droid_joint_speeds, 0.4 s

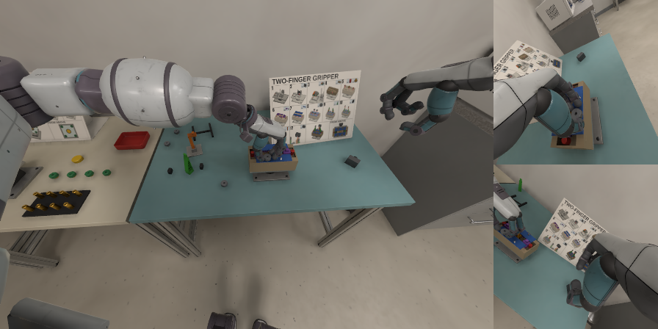R joints 123 77 -84 125 84 -67 25, 614 -298 301, 1 0 -100, 90 43 0, 13, tips 24 34 133, 26 82 135, 9 54 93. L joints 114 48 -96 123 70 -50 27, 602 14 134, -1 -1 -100, -57 82 0, 27, tips 22 -35 153, 34 -82 155, 9 -81 154. Torso joints 459. Base. Head 11 51. Camera 201 14 562, 62 12 -77, 18 -98 0

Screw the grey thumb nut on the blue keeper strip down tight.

[0.00, 0.01, 0.00, 0.00, 0.00, 0.00, -0.01, 0.88, 0.000, 0.000, 0.000, 0.000, 0.000, 0.000, 0.000, 0.000, 0.000, -0.40, -0.25, 0.40, 0.23, -0.90, -1.27, 1.79, 0.77, 0.000, 0.000, 0.000, 0.000, 0.000, 0.000, 0.000, 0.000, 0.000, -0.001, 0.000, 0.000, 0.000, 0.00, 0.00]
